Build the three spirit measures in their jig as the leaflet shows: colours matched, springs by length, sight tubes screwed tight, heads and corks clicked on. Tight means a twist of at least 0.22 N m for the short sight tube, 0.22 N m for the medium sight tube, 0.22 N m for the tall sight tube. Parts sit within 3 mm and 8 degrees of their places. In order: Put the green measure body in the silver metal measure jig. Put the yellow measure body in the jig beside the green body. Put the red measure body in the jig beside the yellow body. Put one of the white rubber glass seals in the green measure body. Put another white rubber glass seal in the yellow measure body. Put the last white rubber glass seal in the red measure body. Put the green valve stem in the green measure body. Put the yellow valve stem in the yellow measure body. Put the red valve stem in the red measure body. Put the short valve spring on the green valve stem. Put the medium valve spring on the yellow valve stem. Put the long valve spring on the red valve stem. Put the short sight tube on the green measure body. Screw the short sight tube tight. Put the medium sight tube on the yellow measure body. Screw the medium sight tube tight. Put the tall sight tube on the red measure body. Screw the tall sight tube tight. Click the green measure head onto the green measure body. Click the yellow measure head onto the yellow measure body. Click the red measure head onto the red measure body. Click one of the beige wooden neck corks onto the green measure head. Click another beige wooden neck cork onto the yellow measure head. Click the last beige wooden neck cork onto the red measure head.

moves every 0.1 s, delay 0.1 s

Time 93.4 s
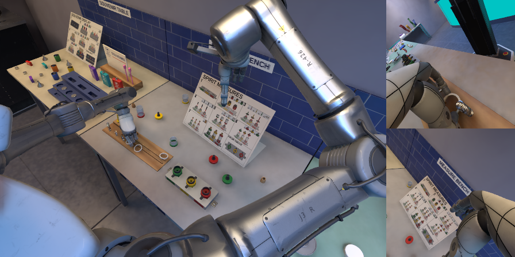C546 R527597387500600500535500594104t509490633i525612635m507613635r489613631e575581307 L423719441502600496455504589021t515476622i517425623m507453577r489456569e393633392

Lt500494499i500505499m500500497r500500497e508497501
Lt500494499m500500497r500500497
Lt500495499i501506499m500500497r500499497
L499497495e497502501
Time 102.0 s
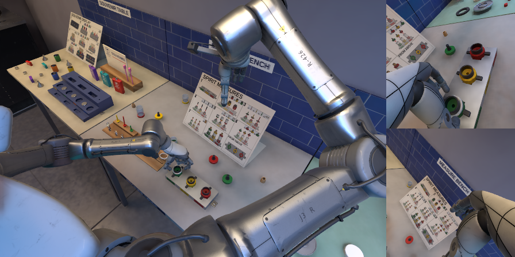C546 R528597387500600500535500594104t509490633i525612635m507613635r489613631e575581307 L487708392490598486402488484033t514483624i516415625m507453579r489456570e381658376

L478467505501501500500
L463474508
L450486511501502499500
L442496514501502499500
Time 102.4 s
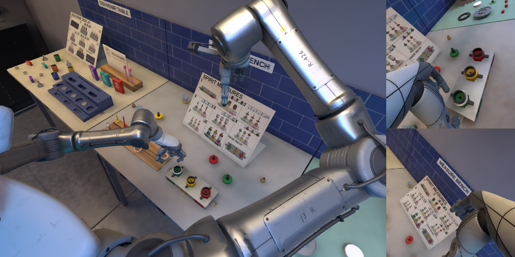C546 R528597387500600500535500594104t509490633i525612635m507613635r489613631e575581307 L477697395491599487402489485033t514483624i516415625m507453580r489456571e373654380

L440500514501502499500
L441500514501502499500
L441500514501502499500
L441500514501502499500
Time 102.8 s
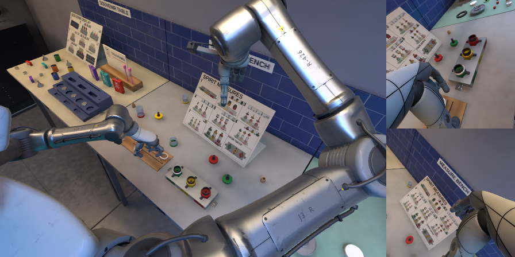C546 R527597387500600500535500594104t509490633i525612635m507613635r489613631e575581307 L453696402493599490401491488033t514483624i516415625m507453580r489456571e351650378

L441499514501502499500
L442499514
L445499513501501499500
L452500511
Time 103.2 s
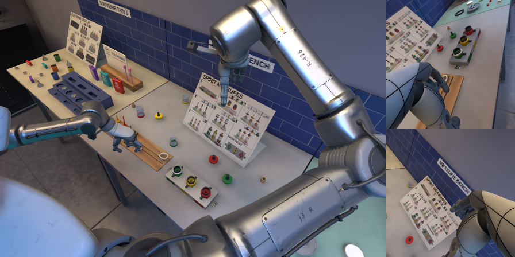C546 R527597387500600500535500594104t509490633i525612635m507613635r489613631e575581307 L429696408494599492401493490033t514483624i516415625m507453580r489456571e331643373

L463499508501501500500
L477499505
L490499502
hold
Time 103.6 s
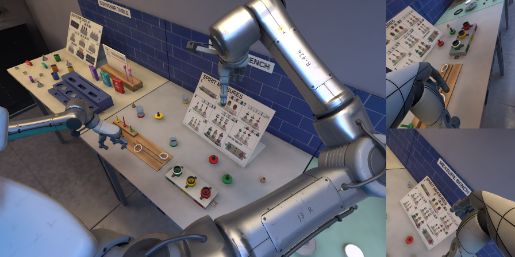C546 R527597387500600500535500594104t509490633i525612635m507613635r489613631e575581307 L416696412495600493401494491033t514483624i516415625m507453580r489456571e320636368

hold
L500499499
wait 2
L501499498
hold
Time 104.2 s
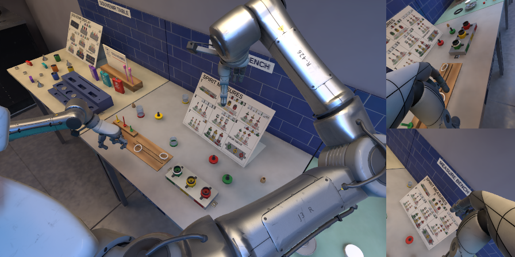C546 R527597387500600500535500594104t509490633i525612635m507613635r489613631e575581307 L416696412495600493401494491033t514483624i516415625m507453580r489456571e319636368

hold
hold
B499501497
B496502489
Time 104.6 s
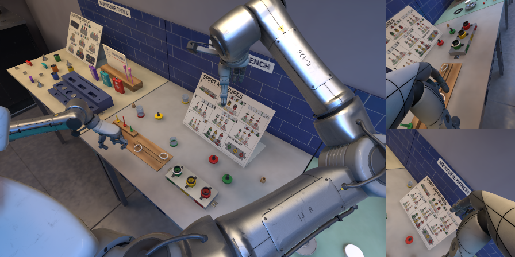C546 R527597387500600500535500594104t509490633i525612635m507613635r489613631e575581307 L416696411495600493401494491033t514483624i516415625m507453580r489456571e319636368

B492504476
B488507463
B483510451
B480512441
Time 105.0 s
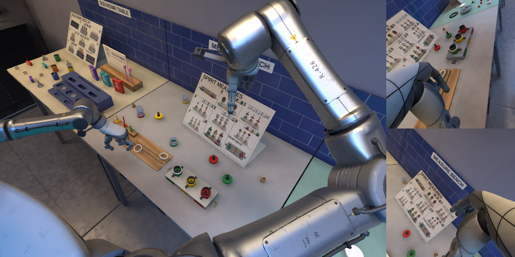C546 R533597376500600500542500591104t509490633i525612635m507613635r489613631e575581295 L424696409494600493400494499033t514483624i516415625m507453580r489456571e323636373

B477513433
B475514426
B473516421
B473517419
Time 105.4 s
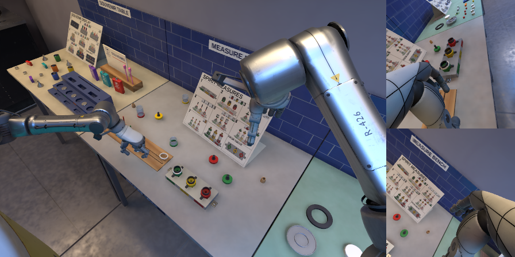C546 R544597346500600500559500580104t509490633i525612635m507613635r489613631e570581261 L444696400493600495402494518033t514483624i516415625m507453580r489456571e337636383

B473516419
B474515422
L499500500 B475515426
B478514433
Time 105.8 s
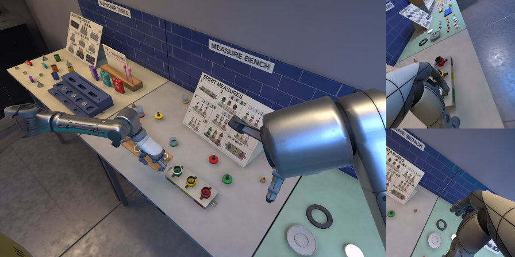C546 R549597309500600500576500565104t509490633i525612635m507613635r489613631e555581221 L464696385492600497409494540033t514483624i516415625m507453580r489456571e356636393

B481511442
B484509452
B487507464
B492504477
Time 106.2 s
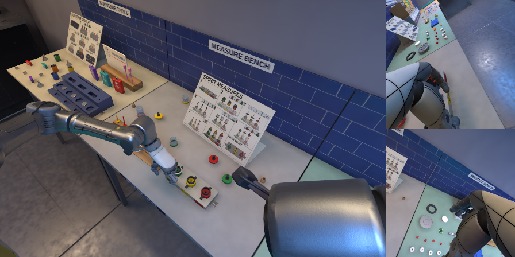C546 R548597284500600500585500552104t509490633i525612635m507613635r489613631e538581194 L475696372491600498416494554033t514483624i516415625m507453580r489456571e372636398

hold
hold
hold
hold
